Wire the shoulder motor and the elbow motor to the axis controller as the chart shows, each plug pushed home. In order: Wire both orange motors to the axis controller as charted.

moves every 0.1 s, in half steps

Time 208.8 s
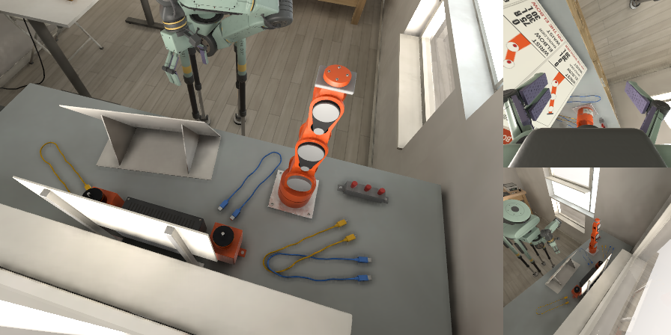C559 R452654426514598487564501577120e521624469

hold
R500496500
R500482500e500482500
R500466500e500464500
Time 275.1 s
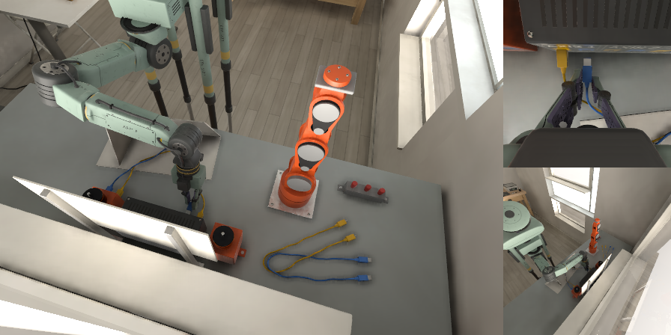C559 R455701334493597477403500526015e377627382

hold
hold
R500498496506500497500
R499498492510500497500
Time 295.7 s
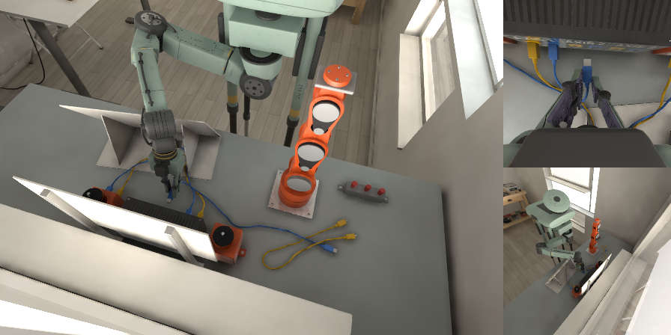C559 R438695341494597477403500525015e422632444

R486506501
hold
hold
hold
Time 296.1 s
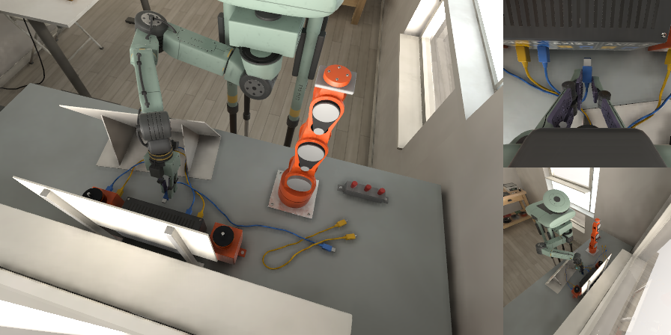C559 R437695341494597476403500526015e423631444

hold
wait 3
Re502492502
Re510468501
Re518448498
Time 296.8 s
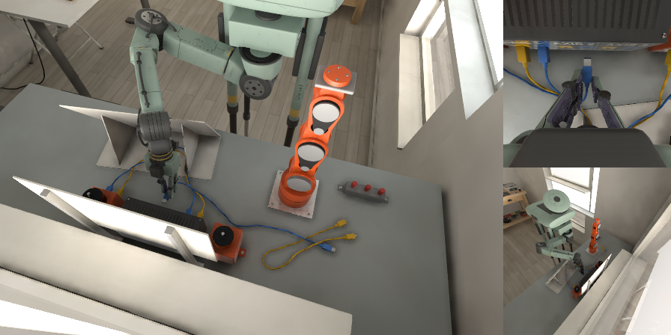C559 R437695341494597477403500526015e425625444

Re516456498
hold
hold
hold
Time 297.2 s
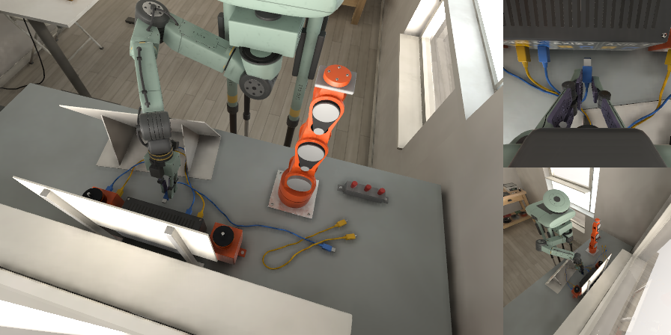C559 R437695341494597476403500526015e425623444

hold
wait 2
R497520492e489524491
R496536484e478550484
R499526488
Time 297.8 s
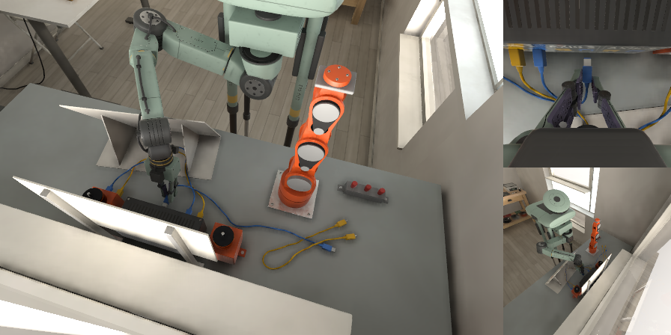C559 R437700339494597477403501526015e423628442

R500508498
R500500502
hold
hold
hold
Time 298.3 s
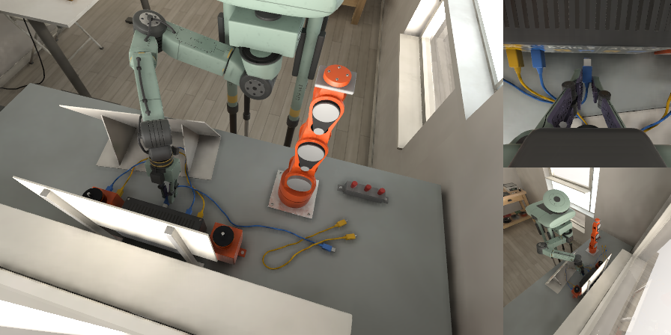C559 R437700339494597476403500526015e423629442

hold
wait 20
R499500494502500500500
R499498486504500500500
R497498486504500500500
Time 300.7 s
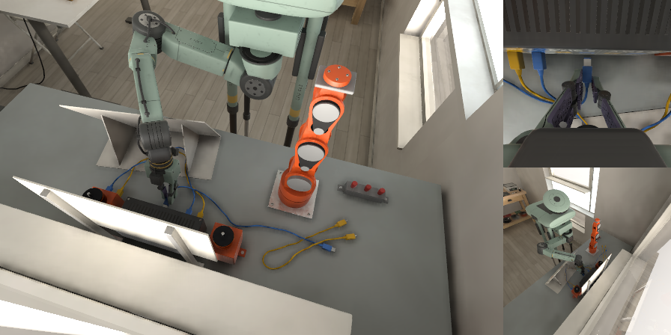C559 R436700338494597478403500526015e422629440

R497500488
R497500486
R496500484
R494500485
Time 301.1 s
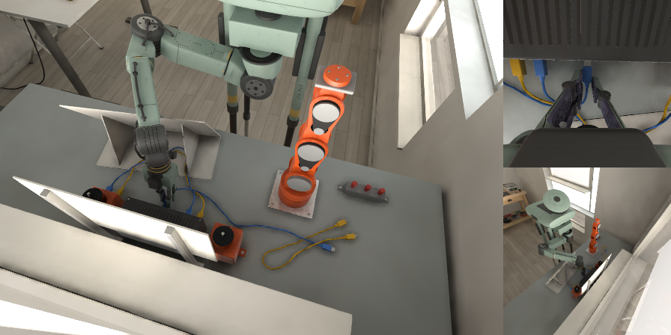C559 R436700335495598479403500526015e422630436

R494500483
R492500481
R492502477
R492502477
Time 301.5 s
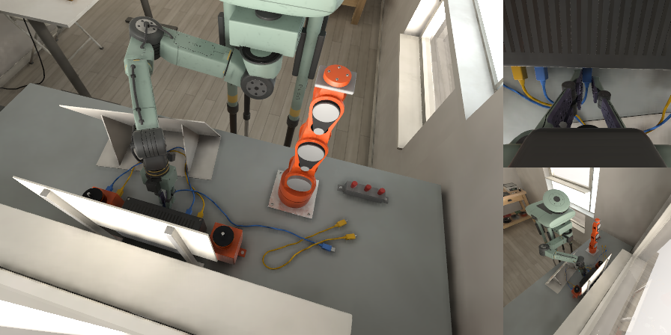C559 R435700333495598481403500526015e421630433

R495500486
R496500496
R498500504
R501500506
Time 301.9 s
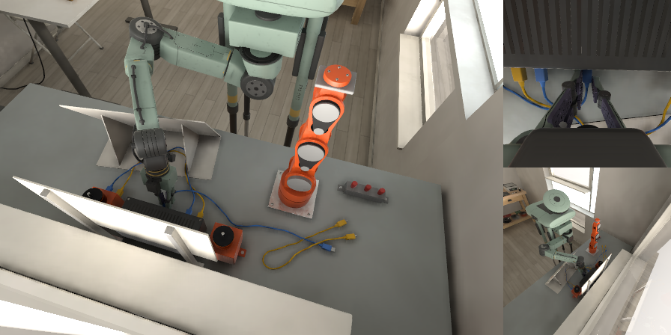C559 R435700333495598479403500526015e421630435

R500498504
hold
hold
R498498500e502494498
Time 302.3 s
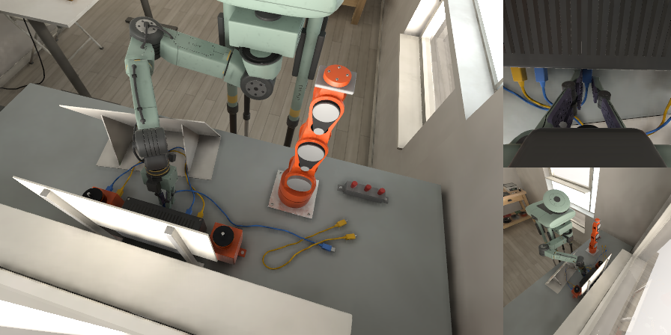C559 R435701333494598479403500526015e421631435

R498500496e502494496
hold
R498500496498500500515
R498500498
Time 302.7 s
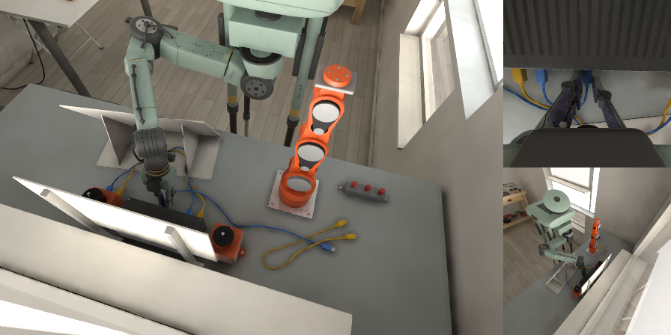C559 R435700333495597478403500526019e421630435

hold
R500500502
R502496502
R503478508
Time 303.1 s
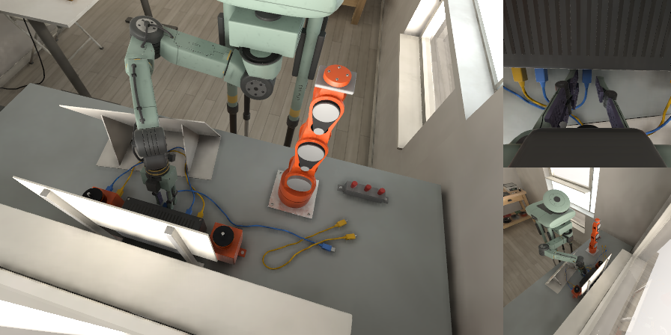C559 R435700334495597478403500526030e421630435

R507458511500498500500
R527446505500488502500e500500504
R548444493498476504500e497506490
R564452481496468504500
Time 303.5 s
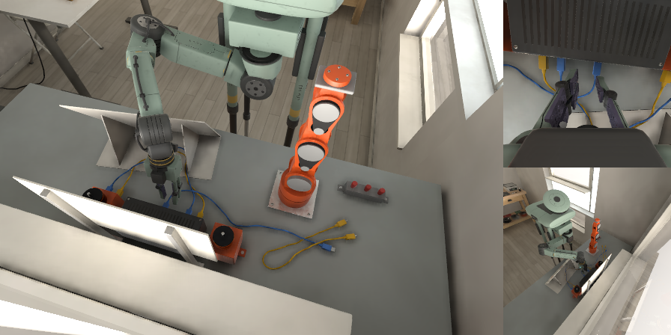C559 R443688333495597476401498513030e422629436

R578456474495460507500
R587458469495456507500
R593460464494452505500e502488445
R601462461492450505500e506488439
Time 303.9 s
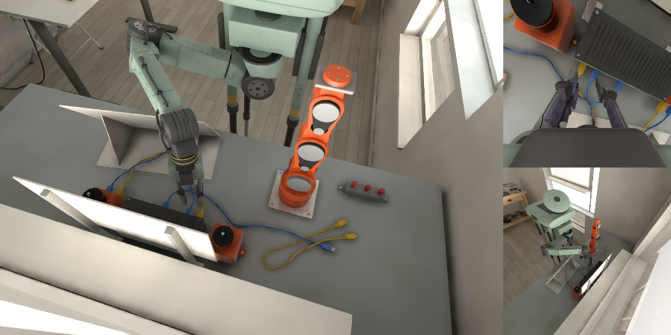C559 R462679326500596471402493479030e422627426

R606462459492450505500e509490429
R612464456492450503500e512492420
R610466456492452503500e516492418
R608472458492454503500e521496415
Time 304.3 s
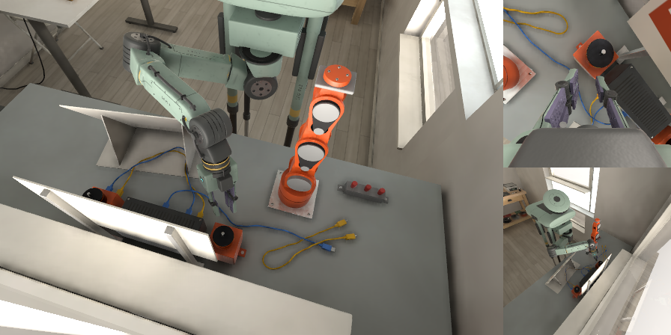C559 R489670315509594467420487442030e426624404

R612474458492456503500e524520399
R612478456494458501500e529528394
R612484458496458502500e544508399
R616490460498458502500e556498402
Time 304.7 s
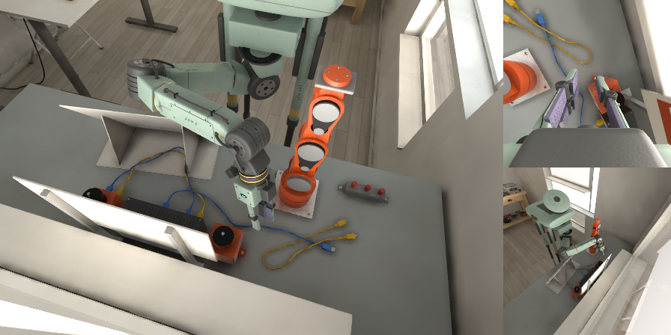C559 R511667307517594469440484422030e432627386

R615496462500460504500e564498405
R611504466503462506500e571500408
R611510468505464506500e579498413
R604516475505466506500e578504423
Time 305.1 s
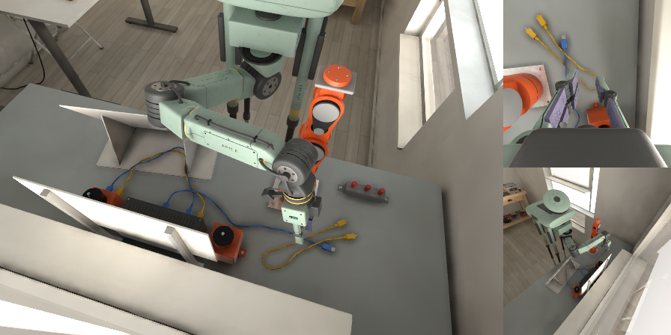C559 R536668299520595478465486407030e448626365

R595520482505468508500e576508434
R587528489507470505500e572512442
R582536497506472503500e563518453
R573544510506472501500e554526460
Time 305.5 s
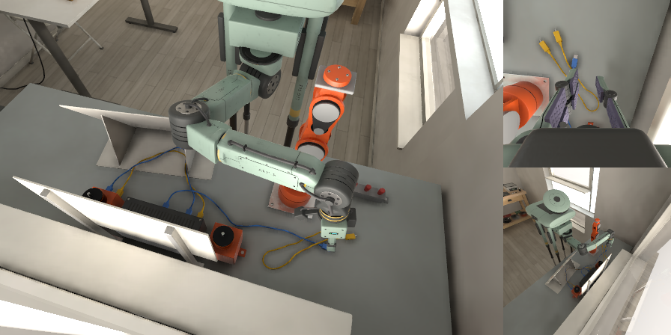C559 R555675297521597488488490401030e464629352

R567550521506472501500e543532467
R557556530508474499500e532534475
R550558535508478497500e520534482
R546560539510478497500e520538482
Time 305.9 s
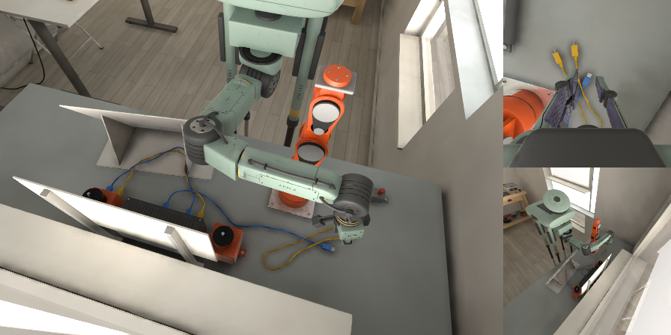C559 R567687304523597498507496400030e472636346

R540558536508480497500e520536484
R531554527506486497500
R522542516504492498500
R511522507
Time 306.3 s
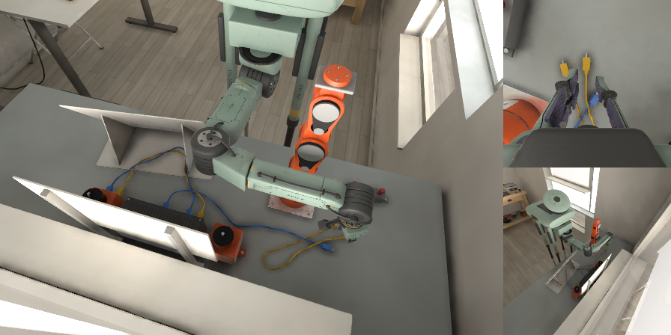C559 R574698309524597504516500401030e476643343

R504508502
R500500500
hold
R500502500
R504516502500502500500
R510530503500504500500
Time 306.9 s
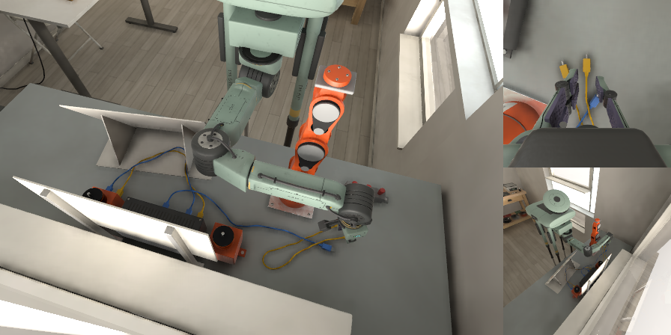C559 R574699309524597504515500401030e476645342

R512540503500504500500
R510542501e510514495
R508534501
R506524501
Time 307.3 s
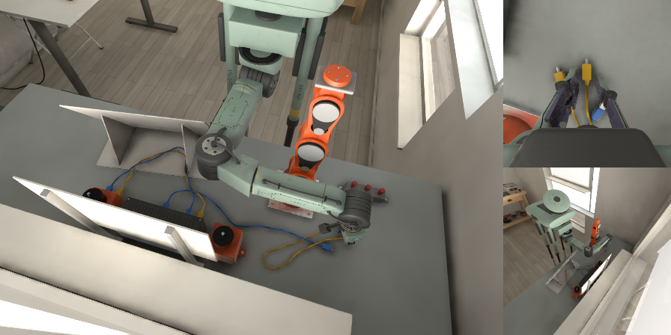C559 R577708310524597503514500401030e478648341

hold
hold
R500500500
R500500500500500500470
